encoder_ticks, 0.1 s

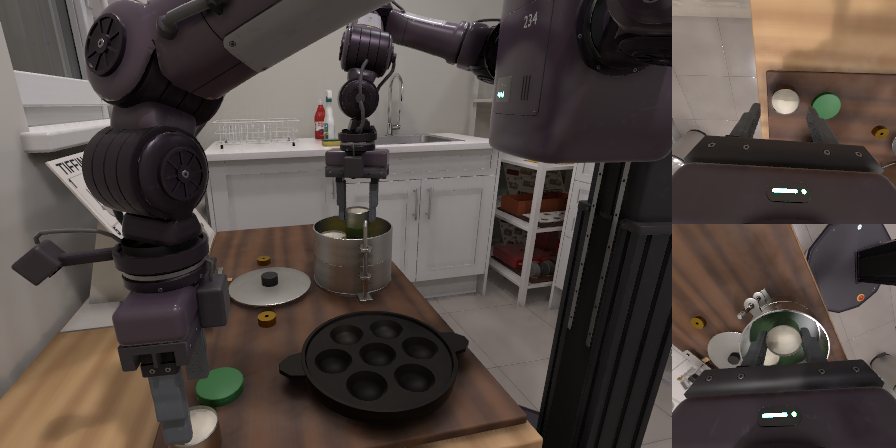R joints 110 19 -112 113 -68 11 107, 392 -35 913, 0 0 -100, -97 24 0, 47. L joints 103 43 -127 70 -66 18 -54, 570 368 861, 0 0 -100, 14 -99 0, 66. Torso joints 705. Base. Camera 428 645 1115, 1 -95 -31, -100 0 -2
3295,2263,771,3337,1271,2169,3263,47,3222,2537,599,2845,1295,2255,1434,66,705,0,0,2048

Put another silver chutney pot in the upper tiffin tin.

3294,2268,770,3341,1271,2167,3262,43,3224,2537,601,2849,1294,2253,1438,66,705,0,0,2048
